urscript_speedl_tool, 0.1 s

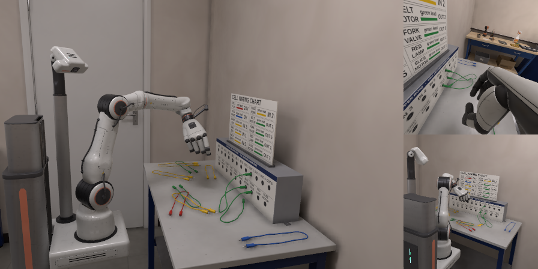R 45 384 1395, 38 92 5, 16 -1 -99, 9, tips 24 45 155, 25 88 157, 9 62 105, -14 57 94, -30 55 85. Base. Camera 573, 1 20 98, 100 -4 0

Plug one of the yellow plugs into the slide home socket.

speedl(in_tool([-0.146, -0.170, -0.029, -0.03, 0.07, 0.11]), a=5)
rq_move(239)
set_thumb([0.000, 0.000, 0.000])
set_index([0.000, 0.000, 0.000])
set_middle([0.000, 0.000, 0.000])
set_ring([0.000, 0.000, 0.000])
set_little([0.000, 0.000, 0.000])
set_base([0.000, 0.000, 0.00])
